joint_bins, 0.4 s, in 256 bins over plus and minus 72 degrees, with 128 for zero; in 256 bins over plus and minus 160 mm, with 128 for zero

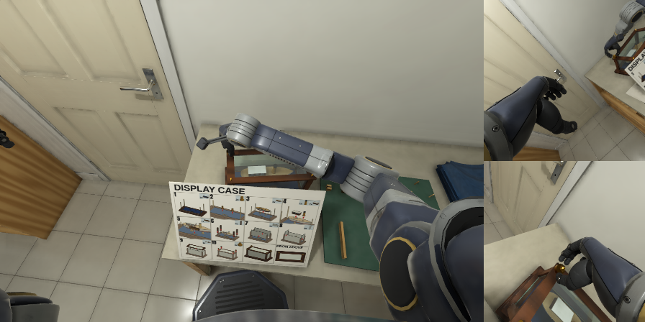R joints 24 51 -81 85 23 -69 49, 545 -30 984, 0 -1 -100, 98 19 -1, 24, tips 15 27 124, 24 66 125, 7 67 125, -10 40 66, -22 39 60. L joints 95 67 -45 102 99 -94 -27, 377 412 1259, 18 -11 -98, -85 49 -21, 66, tips 15 -6 125, 21 -87 125, 4 -87 125, -12 -88 122, -27 -89 109. Torso joints 728. Base. Head -9 56. Camera 103 -8 1576, 54 -8 -83, -15 -99 0

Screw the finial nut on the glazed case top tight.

138 140 123 115 194 155 33 65 128 128 128 128 128 128 128 128 128 128 128 128 128 128 128 128 128 128 128 128 128 128 175 128 128 128 128 128 128 128 128 128 128 128 128 128 128 128 128 128 128 128 128 128
